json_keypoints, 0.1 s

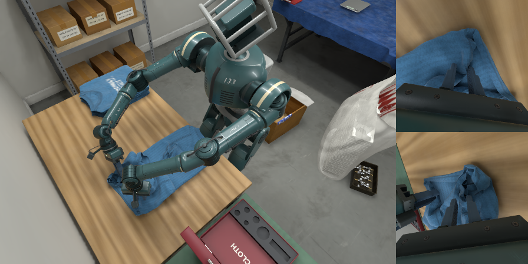R 610 -98 845, 12 60 -79, 12 -80 -59, 20. L 603 46 821, 0 0 -100, 72 -70 0, 24. Base. Camera 696 541 1871, -39 -46 -80, -76 65 0
{"right": {"points": [595.2, -170.1, 940.3, 607.6, -82.2, 857.2, 612.3, -114.3, 833.6]}, "left": {"points": [603.2, 46.6, 941.0, 618.6, 30.6, 821.0, 586.8, 61.6, 821.0]}, "base": [0.0, 0.0, 0.000]}

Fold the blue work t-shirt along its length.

{"right": {"points": [595.0, -169.9, 939.7, 607.4, -82.2, 856.3, 612.0, -114.2, 832.9]}, "left": {"points": [602.9, 46.4, 941.0, 618.4, 30.4, 821.0, 586.6, 61.5, 820.9]}, "base": [0.1, 0.0, 0.000]}
